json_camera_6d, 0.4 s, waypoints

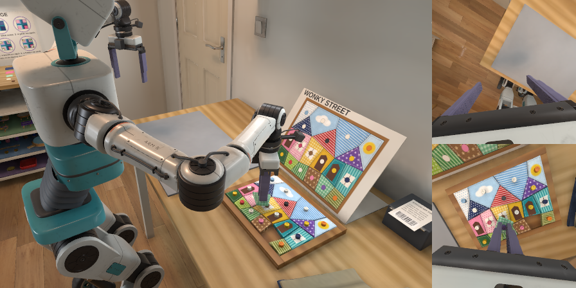R 141 151 899, 0 86 52, -2 52 -86, 13. L -355 -279 1246, 0 85 52, 91 21 -34, 128. Base. Camera 1451, 0 -86 -52
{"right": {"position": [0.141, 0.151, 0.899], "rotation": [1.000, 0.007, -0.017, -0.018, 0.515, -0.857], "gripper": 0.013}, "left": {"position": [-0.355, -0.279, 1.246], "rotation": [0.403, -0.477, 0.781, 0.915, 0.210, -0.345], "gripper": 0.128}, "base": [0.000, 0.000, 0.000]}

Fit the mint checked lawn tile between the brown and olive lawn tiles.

{"right": {"position": [0.149, 0.180, 0.850], "rotation": [0.891, 0.232, -0.390, -0.454, 0.458, -0.764], "gripper": 0.000}, "left": {"position": [-0.355, -0.279, 1.246], "rotation": [0.403, -0.477, 0.781, 0.915, 0.210, -0.345], "gripper": 0.128}, "base": [0.000, 0.000, 0.000]}
